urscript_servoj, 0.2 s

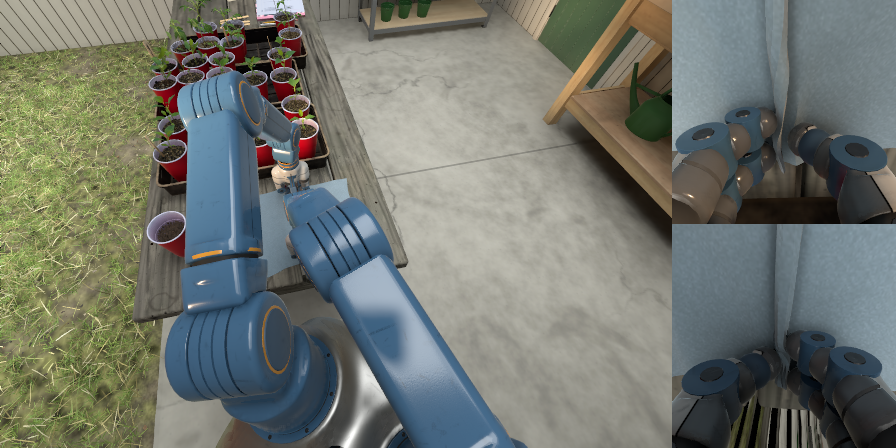R joints -66 90 -18 70 15 39 92, 311 298 773, 0 2 -100, 74 -68 -1, 3, tips 0 -13 116, 15 11 118, -15 13 118. L joints 35 57 -2 78 -25 36 -59, 466 466 772, 0 1 -100, -74 67 0, 7, tips 0 14 116, 15 -14 117, -15 -17 117. Torso joints 201. Camera 38 36 1521, 44 28 -85, 54 -84 0
servoj([-1.1508, 1.5706, -0.3145, 1.2191, 0.2646, 0.6786, 1.6108]) # right
rq_move(249) # right
set_thumb([0.000, -0.013, 0.116]) # right
set_index([0.015, 0.011, 0.118]) # right
set_middle([-0.015, 0.013, 0.118]) # right
servoj([0.6145, 0.9904, -0.0382, 1.3566, -0.4379, 0.6259, -1.0361]) # left
rq_move(239) # left
set_thumb([0.000, 0.014, 0.116]) # left
set_index([0.015, -0.014, 0.117]) # left
set_middle([-0.015, -0.017, 0.117]) # left
set_torso([0.201])

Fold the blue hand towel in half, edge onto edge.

servoj([-1.1487, 1.5805, -0.3121, 1.2088, 0.2651, 0.6843, 1.6101]) # right
rq_move(255) # right
set_thumb([0.000, -0.005, 0.111]) # right
set_index([0.015, 0.001, 0.116]) # right
set_middle([-0.015, 0.007, 0.114]) # right
servoj([0.6164, 1.0002, -0.0415, 1.3493, -0.4394, 0.6288, -1.0360]) # left
rq_move(248) # left
set_thumb([0.000, 0.013, 0.116]) # left
set_index([0.015, -0.012, 0.118]) # left
set_middle([-0.015, -0.012, 0.118]) # left
